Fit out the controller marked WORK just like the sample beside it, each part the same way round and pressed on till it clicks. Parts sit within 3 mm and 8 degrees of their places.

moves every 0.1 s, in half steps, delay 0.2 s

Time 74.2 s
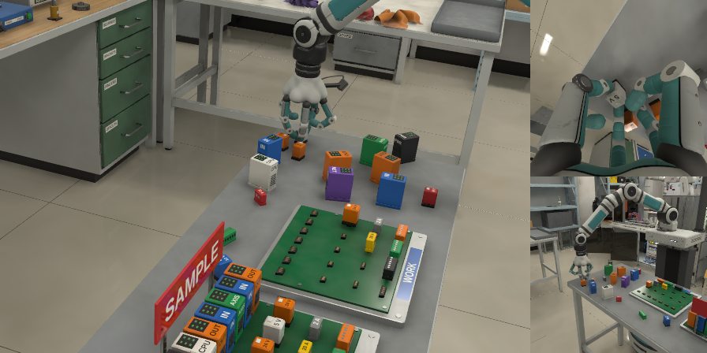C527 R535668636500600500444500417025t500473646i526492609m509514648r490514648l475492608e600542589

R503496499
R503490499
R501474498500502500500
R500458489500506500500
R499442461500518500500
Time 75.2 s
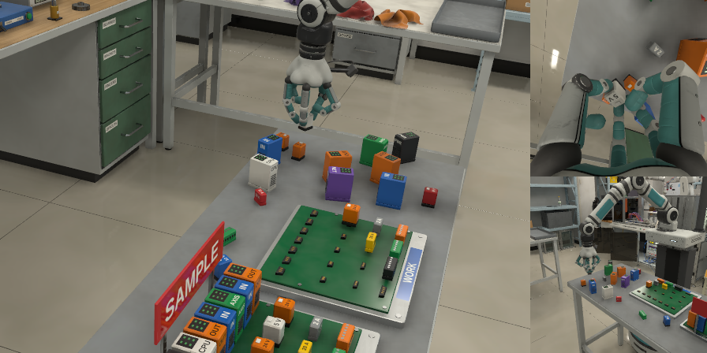C527 R536652620499600500426500433023t500472647i526491609m509512648r491513648l475492608e605528580

R512476384498536499500
R512480384498534499500
R514486382499532502500
R514488382499532502500
R514490382498534499500
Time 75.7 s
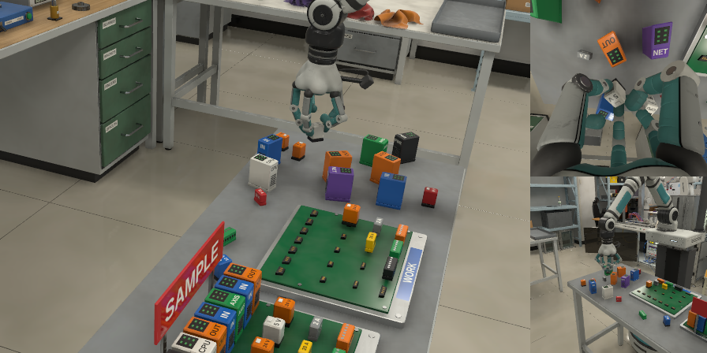C527 R538645587499600500408500462023t500472647i526491609m509512648r491513648l475492608e610515563

R516492383498534499500
R518496384497534501500
R518500384497534501500
R520504385498534499500
R521508387498536499500
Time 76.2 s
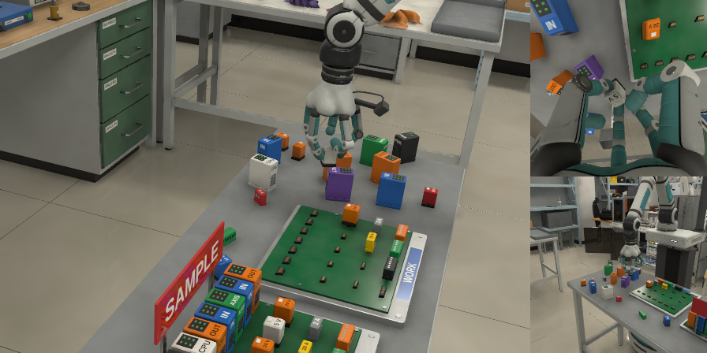C527 R542644554499600501400499494023t500472647i526491609m509512648r491513648l475492608e614509549

R522516394497538501500
R522528405497536501500
R520548432497528501500
R515560463498518499500
R510552487498508499500
